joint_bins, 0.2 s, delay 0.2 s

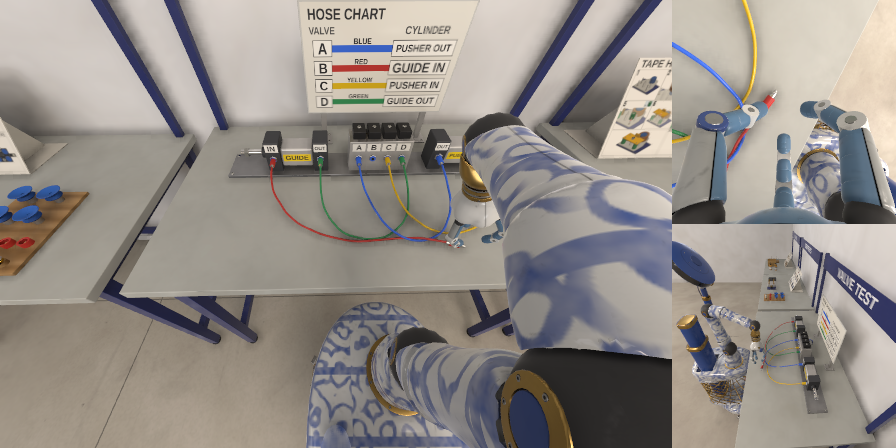R joints 20 -19 3 125 -19 68 172, 305 -153 88, 3 -34 -94, -100 4 -4, 44, tips 0 -30 147, 26 15 147, -26 15 147. Torso joints 338. Base. Head 0 53. Camera 15 151 505, 61 0 -79, 0 -100 0

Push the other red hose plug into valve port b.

128 128 128 128 128 128 128 79 128 128 128 128 128 128 128 128 128 128 128 128 128 128 128
